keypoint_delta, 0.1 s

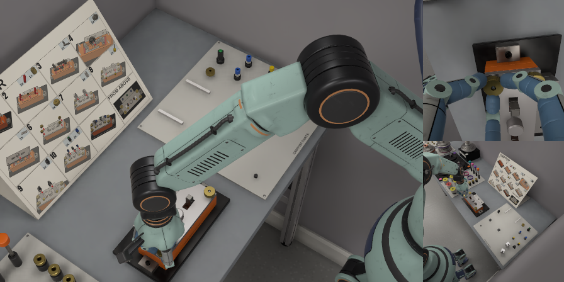R -95 1080 505, 0 100 0, -34 0 94, 20, tips 0 -18 147, 15 9 146, -16 8 146. Base. Camera 1153, 0 81 58, 100 0 0

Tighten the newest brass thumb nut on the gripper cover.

R500499501484500513517500487t500510495i489496494m509492495 B500500500
